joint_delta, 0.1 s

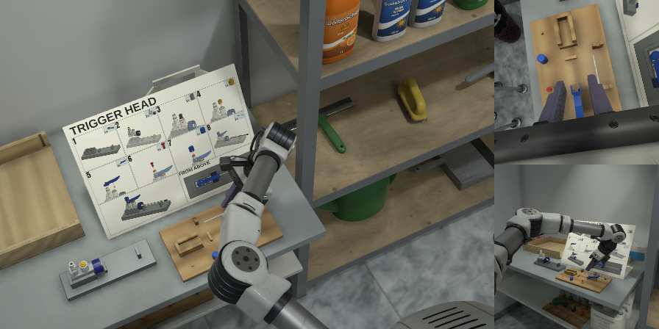R joints -51 106 105 81 95 102 -135, 777 245 77, -19 53 -83, 94 34 0, 32. Torso joints 554. Base. Camera -91 262 1422, 59 -4 -80, -12 -99 -4

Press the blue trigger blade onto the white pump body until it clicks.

R500501500499498498500500 B500500500
